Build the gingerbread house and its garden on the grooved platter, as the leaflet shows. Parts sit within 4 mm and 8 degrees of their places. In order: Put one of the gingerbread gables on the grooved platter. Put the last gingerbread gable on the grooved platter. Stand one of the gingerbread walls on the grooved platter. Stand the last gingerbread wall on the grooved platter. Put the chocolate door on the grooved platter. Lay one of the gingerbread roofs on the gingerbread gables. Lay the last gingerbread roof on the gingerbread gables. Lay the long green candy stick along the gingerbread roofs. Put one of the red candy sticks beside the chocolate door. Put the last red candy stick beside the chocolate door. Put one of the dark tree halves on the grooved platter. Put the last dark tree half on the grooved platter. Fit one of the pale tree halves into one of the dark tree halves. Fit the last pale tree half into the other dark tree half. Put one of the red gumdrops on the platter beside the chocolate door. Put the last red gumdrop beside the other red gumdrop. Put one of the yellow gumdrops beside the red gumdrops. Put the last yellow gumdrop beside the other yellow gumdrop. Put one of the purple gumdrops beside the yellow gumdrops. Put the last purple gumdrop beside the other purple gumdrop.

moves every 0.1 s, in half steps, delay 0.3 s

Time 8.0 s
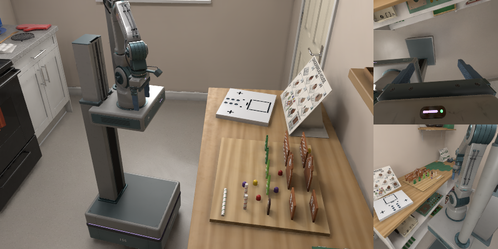C533 R449682567503600503475503403110e418585641

hold
B500500498
B500500492
B500500483
B500500473
B500500465
B500500458
R499500499 B500500451
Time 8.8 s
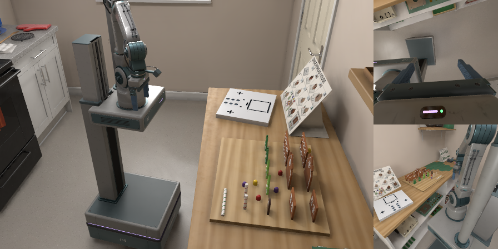C533 R448682567503600503473503404110e418585641

B500500444
B500500438
B500500432
B500500427
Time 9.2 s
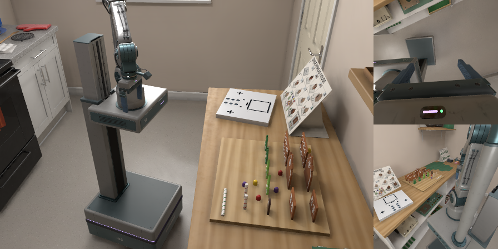C533 R438682563504600502462503407110e417585640

B500500422
B500500418
R499500501 B500500415
B500500413
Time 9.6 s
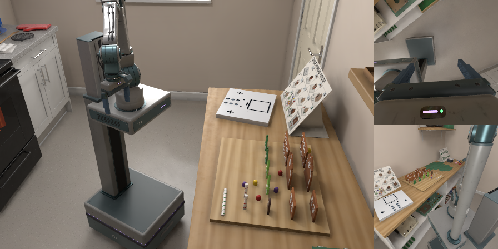C533 R422682559504600502445503416110e416585639

B500500412
B500500411
B500500412
B500500413
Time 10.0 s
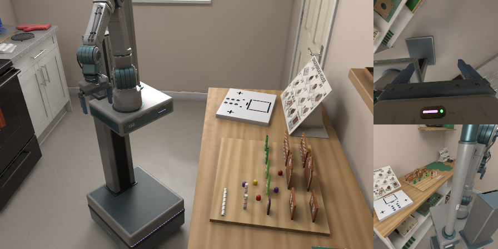C533 R401682558504600501427504432110e415585637

B500500415
B500500418
B500500422
B500500427
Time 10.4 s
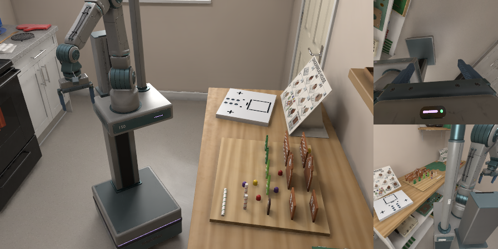C533 R380682563504600499412504452110e413585636

B500500432
B500500438
B500500445
R501500499 B500500452
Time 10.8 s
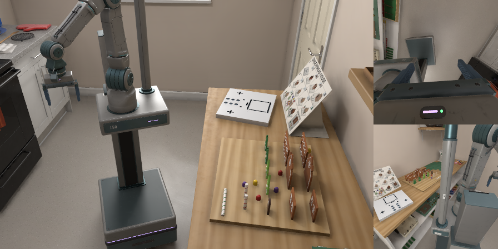C533 R363682571504600498404504473110e411585635

B500500460
B500500468
B500500476
B500500484
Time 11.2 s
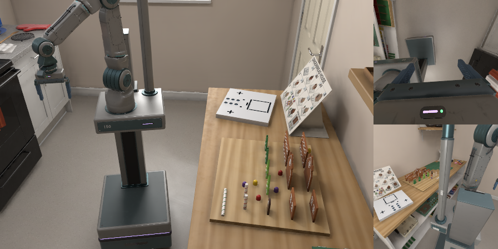C533 R351682580504600498401504489110e409585635

R501500499 B500500492
B505500498
B515500501
B529500501
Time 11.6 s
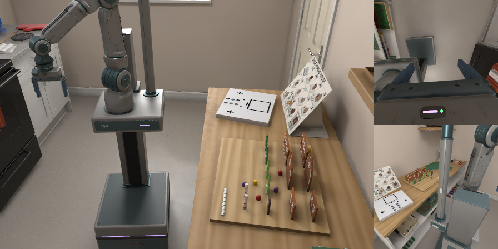C533 R347682584504600497400504496110e409585635

B542500500
B552500499
B560500499
B565500499
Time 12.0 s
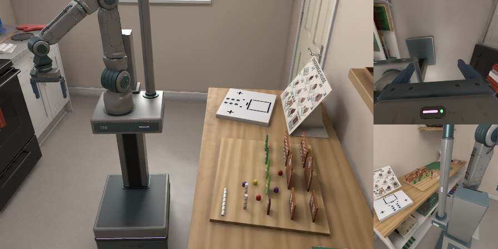C533 R347682579504600497400503497110e409585630

B567500499
B566500499
B562500498
B555500498
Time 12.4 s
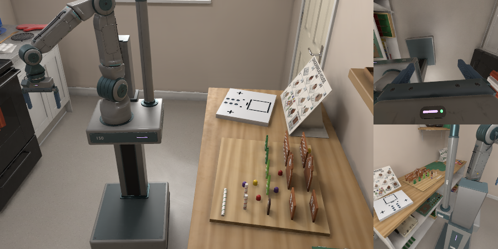C533 R347682555504600497400503497110e409585606

B546500499
B535500500
B522500500
hold
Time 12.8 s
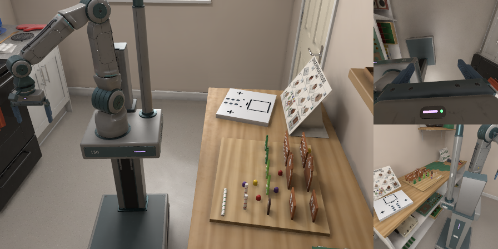C533 R347682529504600498400503497110e410585580

B501500504
B499500511
B500500520
B500500528
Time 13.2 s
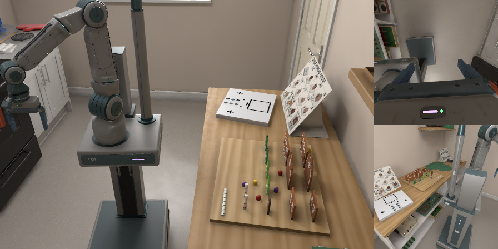C533 R348682519504600498400503498110e410585570

B500500535
B500500542
B500500548
B500500555
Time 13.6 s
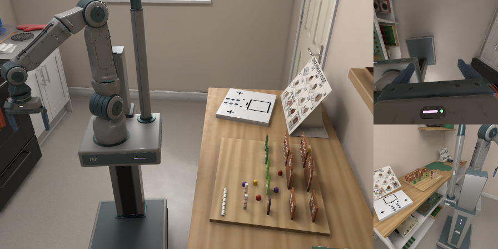C533 R350682517504600498400504493110e411585570

B500500560
R501500499 B500500566
B500500570
B500500575
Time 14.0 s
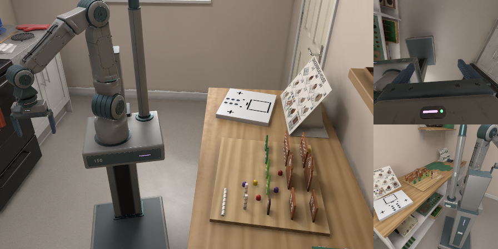C533 R359682509504600498402504480110e412585570

B500500579
B500500583
B500500586
B500500588
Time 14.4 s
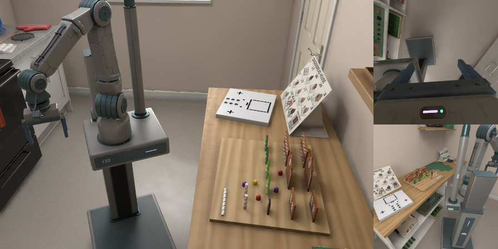C533 R374682500504600499408504461110e414585570

B500500589
B500500589
B500500589
B500500589
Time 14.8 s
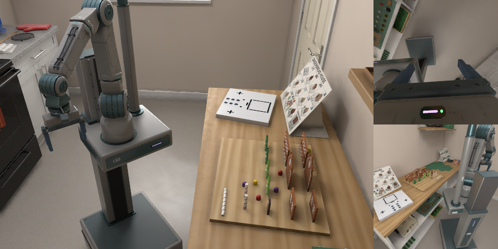C533 R394682494504600500420504440110e416585571

B500500588
B500500586
B500500583
B500500579
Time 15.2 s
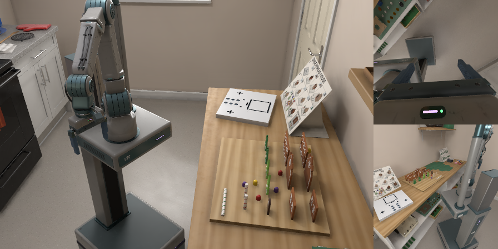C533 R416682492504600501438504422110e417585573

B500500575
B500500570
B500500566
B500500560
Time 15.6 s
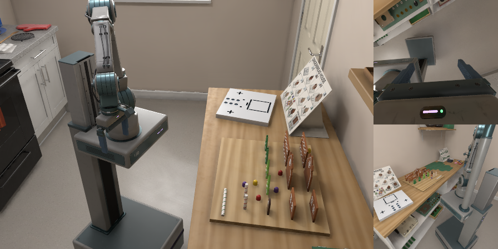C533 R437682496504600502458503409110e419585574

B500500554
B500500546
B500500540
R499500499 B500500533
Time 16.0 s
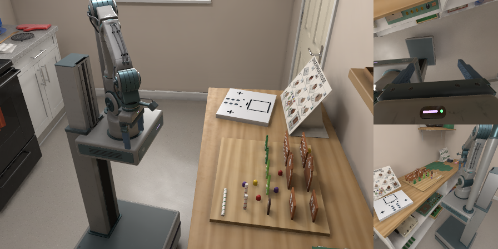C533 R452682503503600503476503403110e419585576

B500500526
B500500518
B500500510
hold
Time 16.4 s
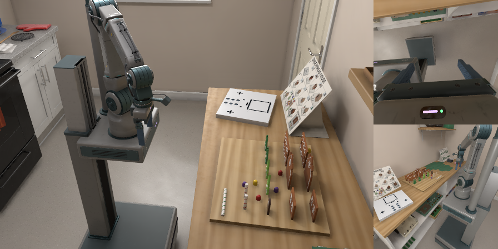C533 R461682508503600503488503401110e420585577

hold
hold
B503500500
B513500499
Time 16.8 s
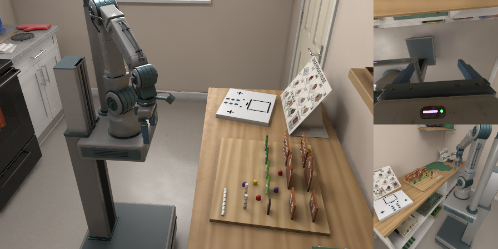C533 R463682510503600503492503400110e420585577

B529500498
B544500496
B551500496
B549500495
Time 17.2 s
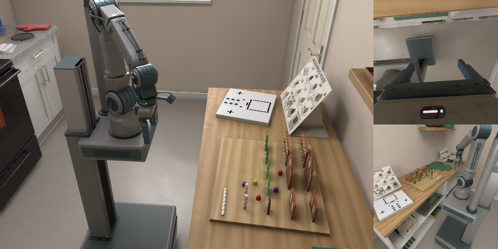C533 R464682510503600503492503400110e422585577

B539500496
B523500497
hold
hold
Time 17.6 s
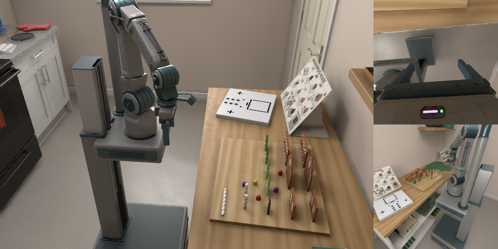C533 R484682508503600503491504400110e441585575

hold
hold
hold
hold
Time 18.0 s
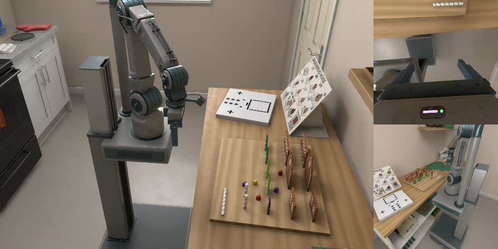C533 R489682507503600503490503401110e446585575

R504500507
R511502514500500497500
R520502523
R529500530499500496500
